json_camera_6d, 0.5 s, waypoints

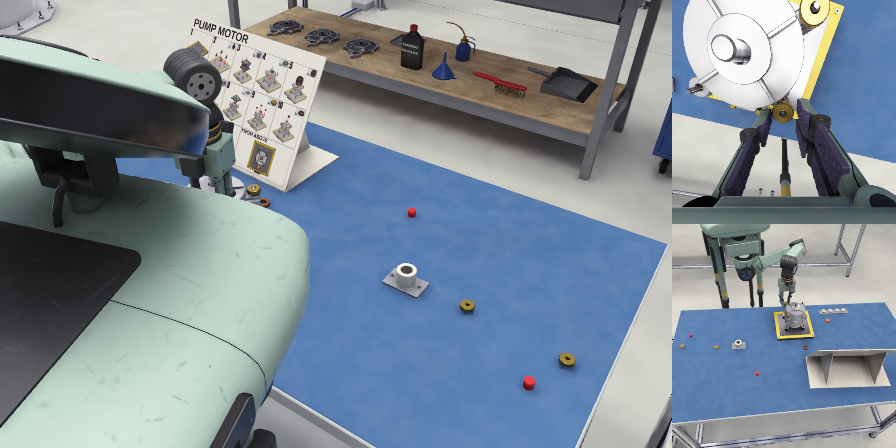R -208 -19 1076, 1 79 61, 94 20 -27, 30. Base. Camera 796, 0 -79 -61
{"arm": {"position": [-0.208, -0.019, 1.076], "rotation": [0.343, -0.576, 0.742, 0.939, 0.205, -0.275], "gripper": 0.030}, "base": [0.000, 0.000, 0.000]}

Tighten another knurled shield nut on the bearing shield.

{"arm": {"position": [-0.208, -0.019, 1.076], "rotation": [0.174, -0.603, 0.779, 0.985, 0.102, -0.141], "gripper": 0.031}, "base": [0.000, 0.000, 0.000]}
